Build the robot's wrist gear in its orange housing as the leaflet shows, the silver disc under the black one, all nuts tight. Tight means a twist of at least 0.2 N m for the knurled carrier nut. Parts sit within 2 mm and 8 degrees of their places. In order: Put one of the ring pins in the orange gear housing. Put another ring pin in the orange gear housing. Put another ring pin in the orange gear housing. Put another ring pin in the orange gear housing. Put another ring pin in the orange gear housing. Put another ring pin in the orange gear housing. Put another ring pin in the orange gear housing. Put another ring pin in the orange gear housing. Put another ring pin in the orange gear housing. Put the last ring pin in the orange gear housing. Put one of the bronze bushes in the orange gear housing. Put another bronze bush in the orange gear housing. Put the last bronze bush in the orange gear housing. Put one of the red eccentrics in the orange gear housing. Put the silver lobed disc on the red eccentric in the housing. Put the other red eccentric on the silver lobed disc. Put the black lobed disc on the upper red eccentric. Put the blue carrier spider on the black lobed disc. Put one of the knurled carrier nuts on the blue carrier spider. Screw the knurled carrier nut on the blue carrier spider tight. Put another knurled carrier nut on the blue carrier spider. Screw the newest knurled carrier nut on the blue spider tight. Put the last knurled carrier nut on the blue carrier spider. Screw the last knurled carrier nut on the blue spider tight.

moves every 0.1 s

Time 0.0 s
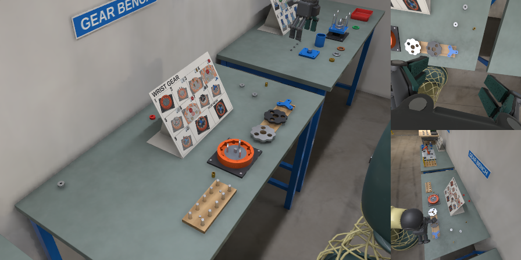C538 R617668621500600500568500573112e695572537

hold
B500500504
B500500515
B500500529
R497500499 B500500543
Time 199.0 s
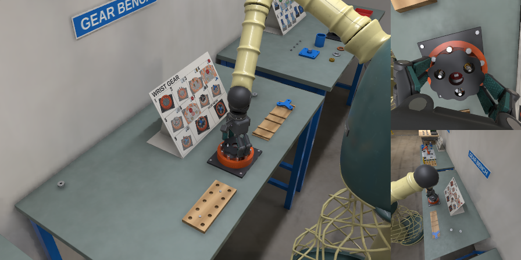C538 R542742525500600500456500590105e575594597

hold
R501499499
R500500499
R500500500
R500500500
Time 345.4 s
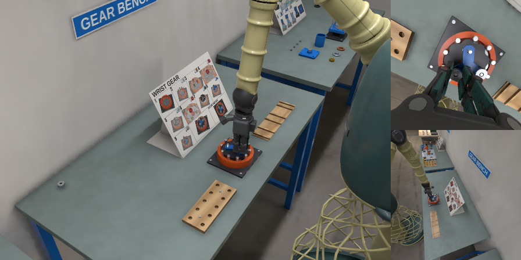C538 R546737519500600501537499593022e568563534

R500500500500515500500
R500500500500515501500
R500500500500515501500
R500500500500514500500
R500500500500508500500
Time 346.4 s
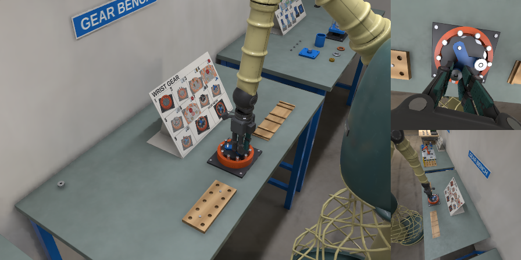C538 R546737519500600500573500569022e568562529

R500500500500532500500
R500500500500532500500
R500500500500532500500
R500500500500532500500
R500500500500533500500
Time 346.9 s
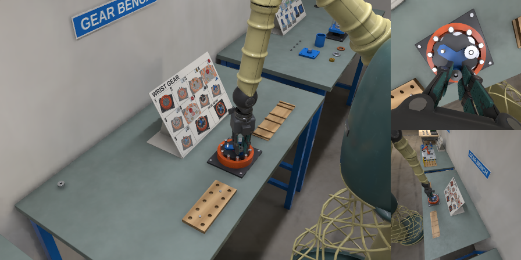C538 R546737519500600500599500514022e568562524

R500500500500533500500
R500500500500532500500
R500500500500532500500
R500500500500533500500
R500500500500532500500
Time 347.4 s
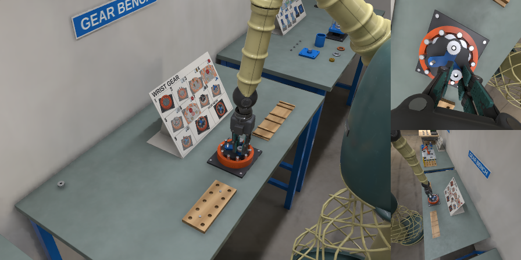C538 R546737519501600500588499453022e568562519

R500500500500532500500
R500500500501533500500
R500500500501533500500
R500500500500534500500
R500500500500534500500
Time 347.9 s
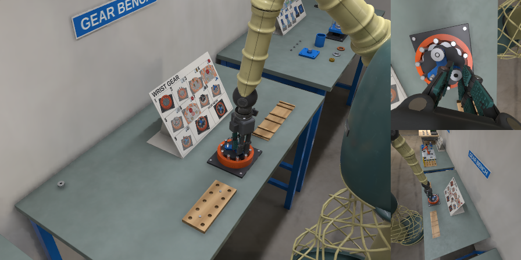C538 R546738519501600500543499409022e568562515

R500500500500500500500
hold
hold
hold
hold
R500500500500500500515
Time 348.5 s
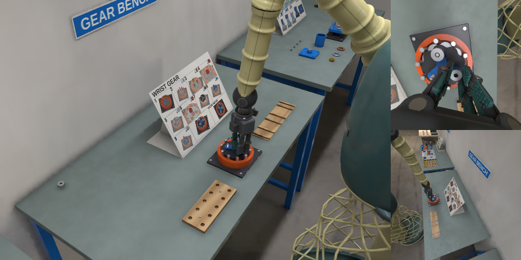C538 R546738519501600500548500412022e568562514

R500500500500500500513
hold
hold
hold
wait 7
Re500500504
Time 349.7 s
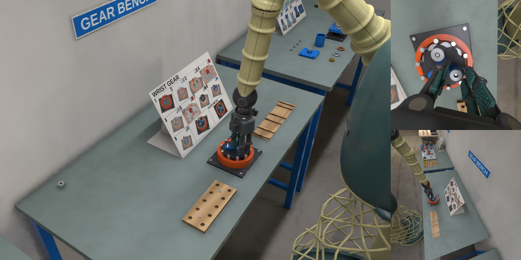C538 R546738519501600500548500412035e568562514

hold
Re500500508
hold
Re500500509
hold
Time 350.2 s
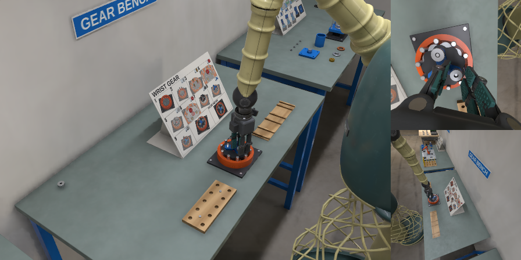C538 R546738519501600500548500412035e568562518

Re500500510
hold
Re500500509
hold
hold
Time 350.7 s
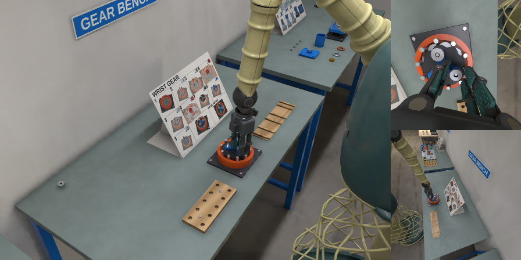C538 R546738519501600500548500413035e568562522

hold
R500500500500499500500
R500500500500489500500
R500500500500478500500
R500500499500474500500
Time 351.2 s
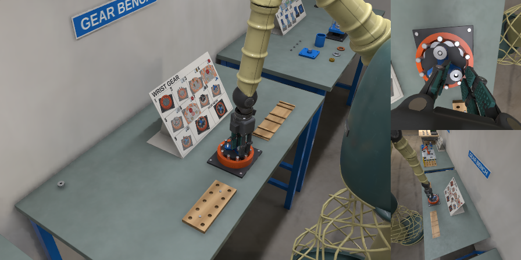C538 R546738519501600500562500422035e568562523

R500500499500473500500
R501500499500472500500
R501500500500472500500
R500499500500473500500
R500499500500473500500
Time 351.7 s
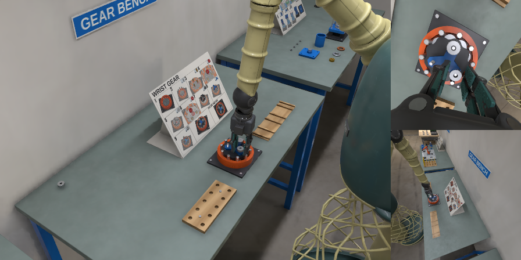C538 R546738519501600500593500464035e568562526

R500500500500473500500
R500500500500472500500
R499500500500472500500
R500500500500473500500
R500500500500473500500
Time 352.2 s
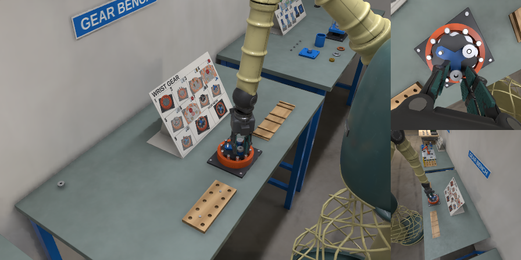C538 R546738519500600500599500515035e568562531

R500500499500473500500
R500500499500473500500
R501500500500473500500
R501500500500473500500
R500499500500472500500
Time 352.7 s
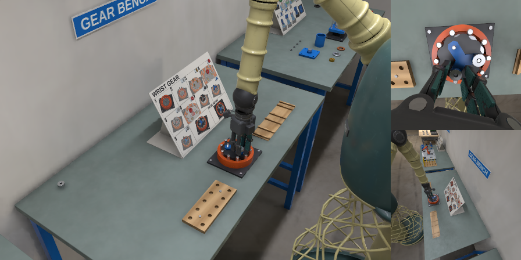C538 R546738519500600500578500563035e568563536

R500499500500472500500
R500500500500473500500
R500500500500473500500
R500500500500473500500
R500500500500473500500
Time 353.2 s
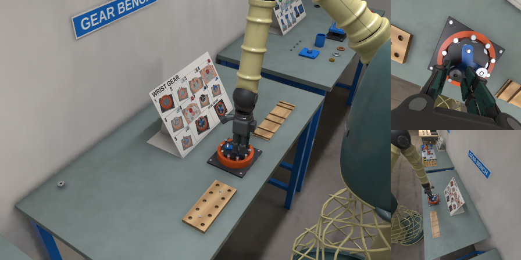C538 R546738519500600501535500594035e569565545

R500500499500473500500
R500500499500473500500
R500500500500473500500
R500500500500472500500
R500500499500473500500
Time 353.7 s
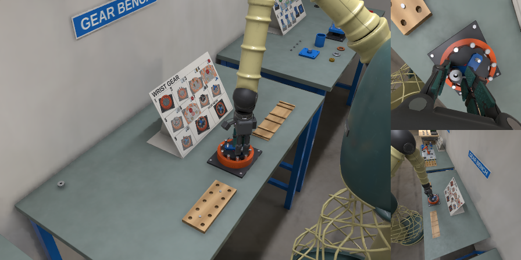C538 R546738519500600500483500599035e570568556

R501500500500473500500
R500500499500474500500
R500500499500483500500
R500499500500494500500
R500499500
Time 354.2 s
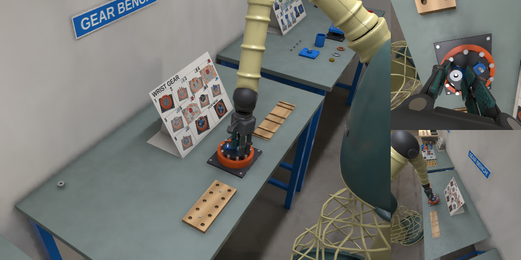C538 R546738519500600500449500586035e570570561

hold
hold
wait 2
R500500500500500500465
hold
hold
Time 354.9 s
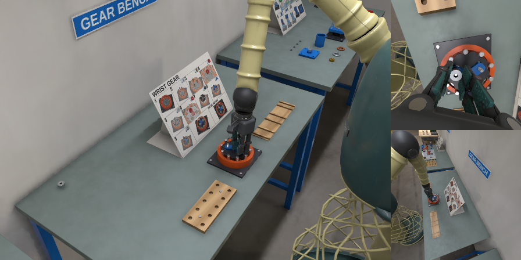C538 R546738519500600500449500586023e570570562

hold
hold
hold
hold
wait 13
R500500499500507500500
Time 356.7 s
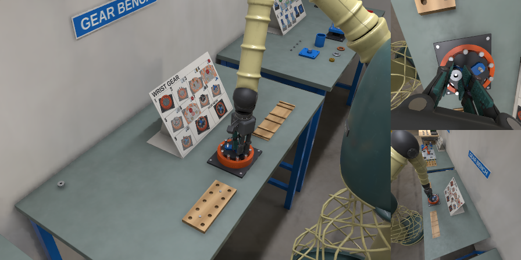C538 R546738519500600500450500586022e570570561

R500500499500523500500
R500500499500535500500
R500500499500538500500
R500500499500539500500
R500500499501538500500
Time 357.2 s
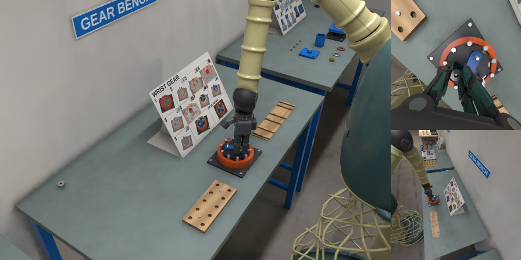C538 R546738519500600500507500600022e569565547

R500500499501538500500
R500500500500537500500
R500500500500535500500
R500500500500534500500
R500500500500534500500
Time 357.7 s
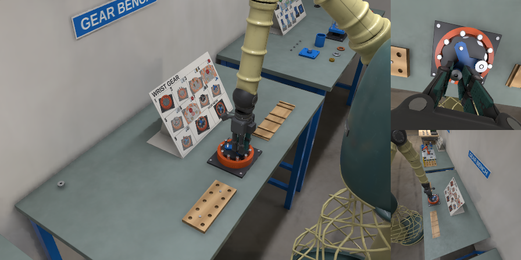C538 R546738519500600500569500572022e568563534

R500500499501533500500
R500500499501533500500
R500500499500533500500
R500499500500533500500
R500499500500532500500
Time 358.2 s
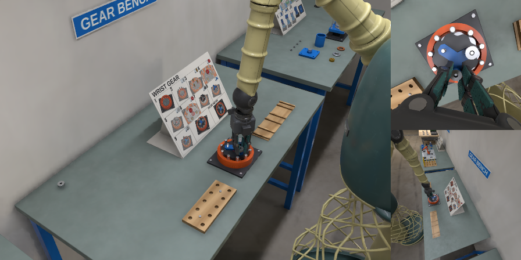C538 R546738519501600501599499517022e568562526

R500499500500532500500
R500499500500533500500
R501499500500533500500
R501499500500533500500
R501499500500533500500
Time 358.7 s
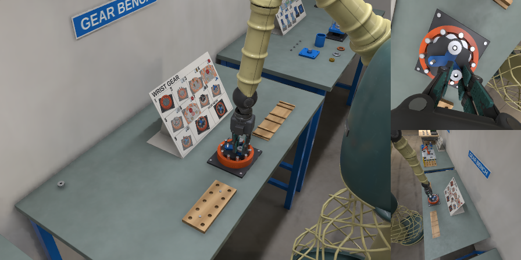C538 R546738519501600500590499456022e568562521

R501499500500533500500
R500499500500533500500
R500499500500533500500
R501499500500533500500
R501499499500533500500
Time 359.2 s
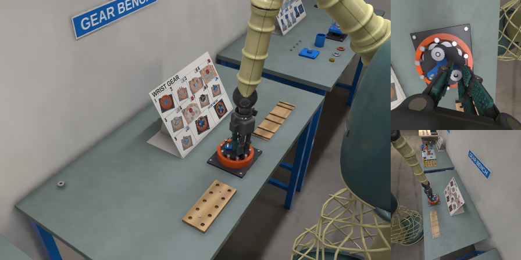C538 R546738519500600500546499411022e568562517

R501499499500532500500
R501499499500532500500
R500499500500534500500
R500499500500534500500
R500499500500529500500
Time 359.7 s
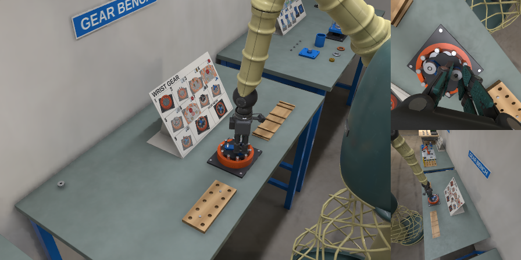C538 R546738519500600499484499401022e568562513

R500499500500516500500
R500499500500505500500
hold
hold
R500500500500500500515
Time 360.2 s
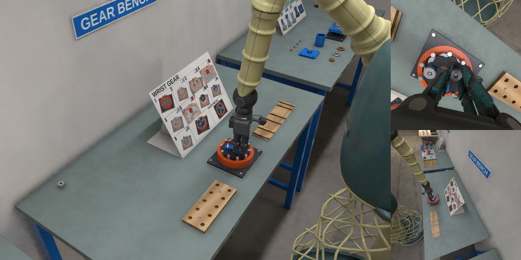C538 R546738519500600499469499405022e568562511

R500500500500500500513
hold
hold
hold
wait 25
R500500500500493500500
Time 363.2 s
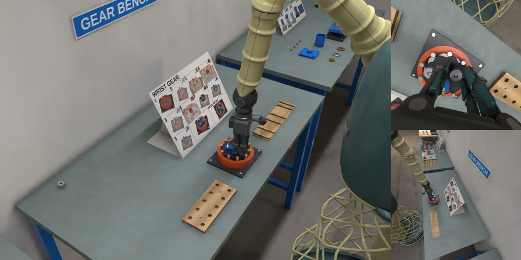C538 R546738519500600499469499405035e568562512

R500500500500481500500
R500500500500472500500
R500500500500470500500
R500499499500469500500
R500499499500470500500
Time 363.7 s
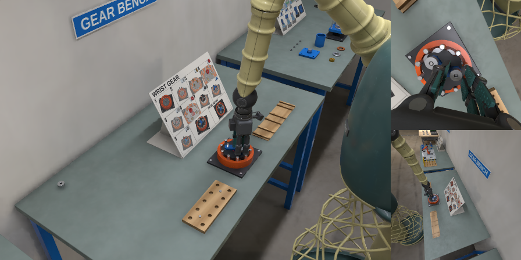C538 R546738519500600499517499402035e568562514

R501500500500470500500
R501500500500470500500
R500500500500470500500
R500500500500469500500
R500500500500469500500
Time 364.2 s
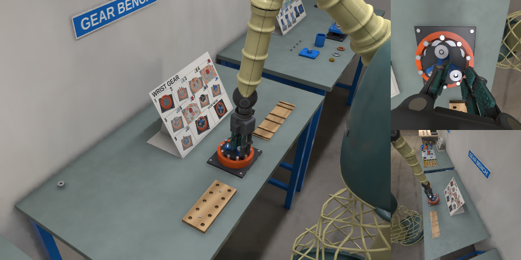C538 R546738519501600500569500427035e568562518

R500500500500470500500
R500500500500470500500
R500500499500470500500
R501499499500470500500
R501499500500470500500
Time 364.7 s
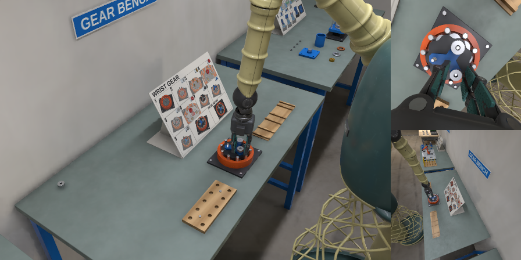C538 R546738519501600500597500477035e568562521

R500500500500470500500
R499500500500471500500
R500500500500470500500
R500500500500470500500
R500500500500470500500
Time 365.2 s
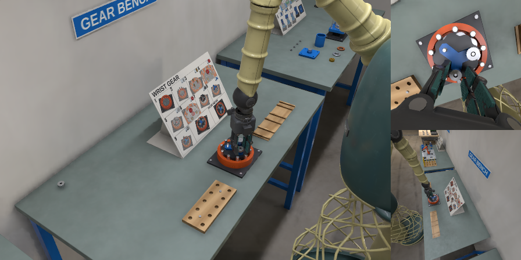C538 R546738519500600500594500534035e568562524

R500500500501470500500
R501500499501470500500
R501500499500470500500
R500500499500470500500
R500500500500470500500
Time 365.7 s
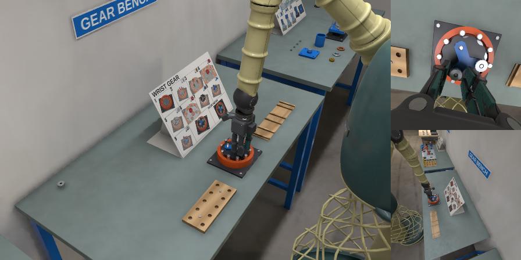C538 R546738519500600501560499580035e568562527

R500500500500470499500
R500500500500476499500
R499500500500489500500
hold
R500499499
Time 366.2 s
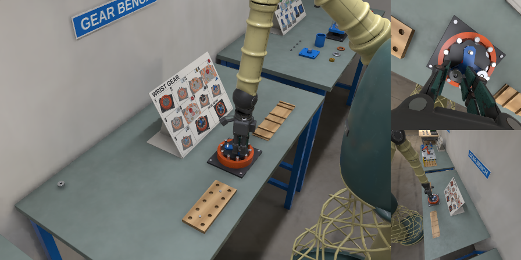C538 R546738519500600501530499595035e568563531

hold
hold
hold
hold
R500500500500500500465
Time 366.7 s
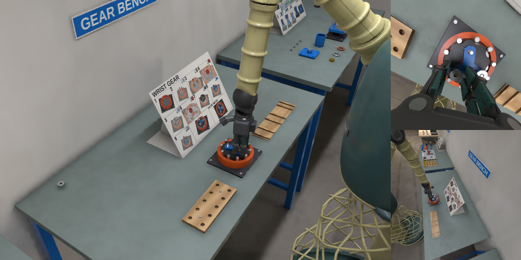C538 R546738519500600501531499595035e568563531

hold
hold
hold
hold
hold
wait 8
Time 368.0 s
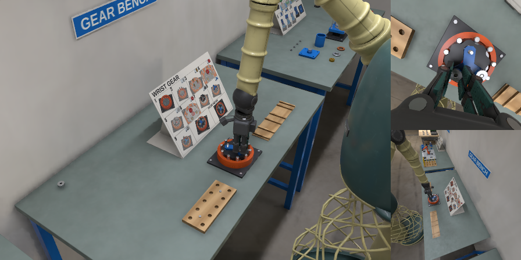C538 R546738519500600501531499595022e568563531

hold
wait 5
R500499500500507500500
R500500500500521500500
R500500500500531500500
R500499499500534500500
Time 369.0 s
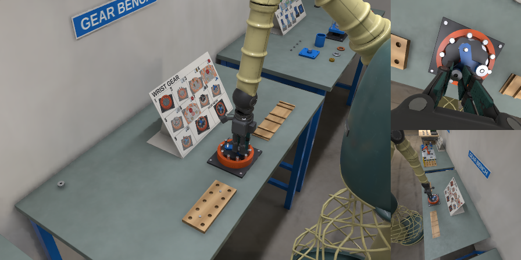C538 R546738519501600501555499583022e568562528

R500499499500533500500
R500499499500532501500
R501499499500533501500
R501499500500533500500
R501499500500533500500
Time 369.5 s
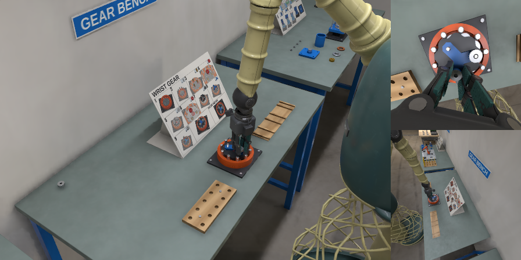C538 R546738519501600501594499534022e568562523

R501499500500532500500
R501499500500532500500
R500499499500532500500
R500499499500533500500
R500499499500533500500
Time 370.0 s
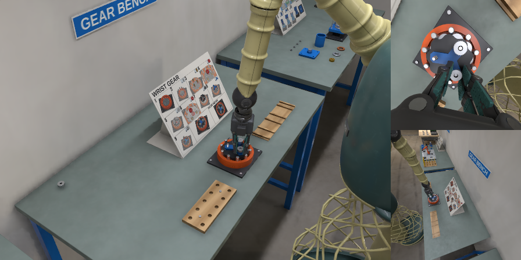C538 R546738519501600500596499473022e568562519

R500499500500532500500
R500499500500532500500
R500499500500532500500
R500499500500532500500
R500499500500533500500
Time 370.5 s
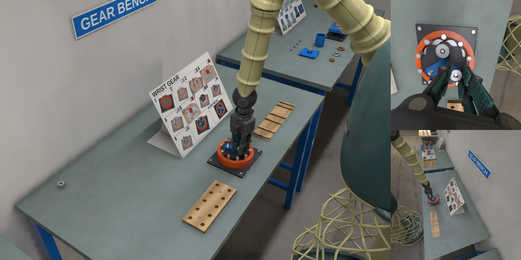C538 R546738519501600499563499422022e568562515

R500499500500533500500
R500499500500533500500
R500499500501533500500
R500499500501534500500
R500499499500535500500
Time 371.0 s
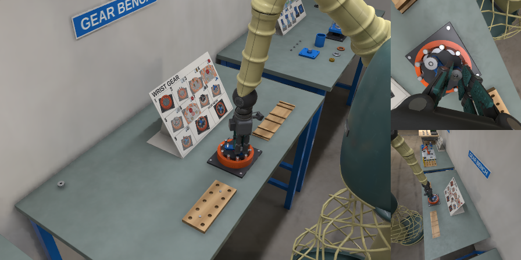C538 R546738519501600499504499400022e568562510

R500499499500534500500
R501499500500523500500
R500499500500510500500
hold
hold
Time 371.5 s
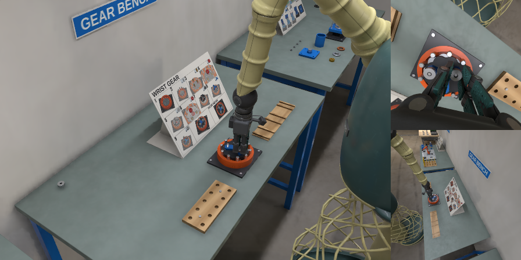C538 R546738519500600499469499405022e568563506

R500500500500500500515
R500500500500500500513
hold
hold
hold
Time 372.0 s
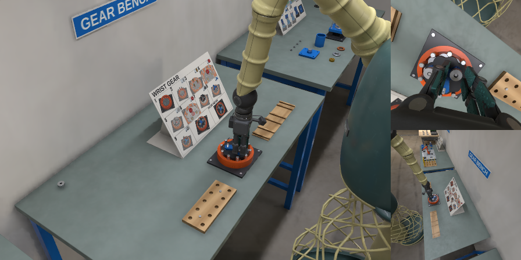C538 R546738519500600499469499405035e568563506

hold
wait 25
Re500499508
Re500499513
Re499499513
Re499499511
